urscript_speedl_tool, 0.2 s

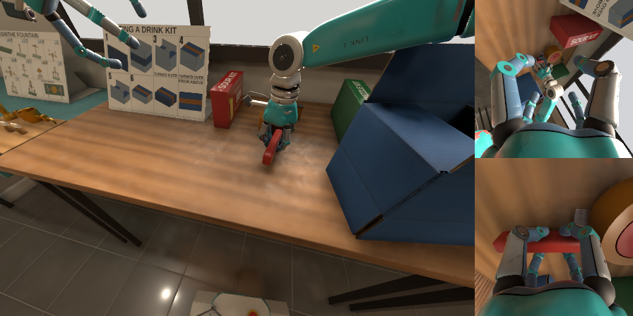R 106 281 355, 0 100 0, 93 0 36, 27, tips 0 -19 122, 20 0 122, 0 21 123, -21 0 123. L -189 38 335, 59 70 40, -56 0 83, 80, tips 0 46 123, 46 0 123, 0 -47 123, -47 0 123. Base. Head 6 44. Camera 312, 0 69 72, 100 0 0

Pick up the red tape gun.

speedl(in_tool([-0.001, 0.001, -0.041, 0.00, 0.00, 0.00]), a=5) # right
rq_move(230) # right
set_thumb([0.000, 0.000, 0.000]) # right
set_index([0.000, 0.000, 0.000]) # right
set_middle([0.000, 0.000, 0.000]) # right
set_ring([0.000, 0.000, 0.000]) # right
speedl(in_tool([0.000, 0.000, 0.000, 0.00, 0.00, 0.00]), a=5) # left
rq_move(94) # left
set_thumb([0.000, 0.000, 0.000]) # left
set_index([0.000, 0.000, 0.000]) # left
set_middle([0.000, 0.000, 0.000]) # left
set_ring([0.000, 0.000, 0.000]) # left
set_base([0.000, 0.000, 0.00])
set_head([0.00, 0.00])
